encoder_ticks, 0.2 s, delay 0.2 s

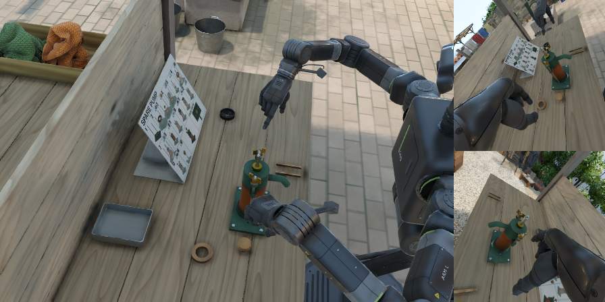R joints 83 56 -65 106 101 -67 -17, 463 -163 1060, 4 9 -100, 42 90 10, 71, tips 15 -11 123, 15 106 124, 6 44 74, -10 39 64, -21 39 59. L joints 88 71 -63 100 112 -76 -28, 449 301 1105, 4 -7 -100, -53 85 -9, 9, tips 16 -29 125, 15 -63 125, 6 -44 74, -10 -40 66, -21 -39 59. Torso joints 294. Base. Camera 492 947 2000, 7 -70 -71, -99 -16 6
2991,2685,1312,3254,3203,1285,1856,71,15,-11,123,15,106,124,6,44,74,-10,39,64,-21,39,59,3047,2859,1333,3185,3326,1188,1734,9,16,-29,125,15,-63,125,6,-44,74,-10,-40,66,-21,-39,59,294,0,0,2048

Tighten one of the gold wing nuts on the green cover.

3019,2624,1296,3211,3223,1281,1841,47,15,5,125,15,90,126,6,44,74,-10,40,66,-21,39,60,3048,2859,1334,3185,3327,1187,1734,9,16,-29,125,15,-63,125,7,-44,74,-10,-40,65,-22,-39,59,293,0,0,2048
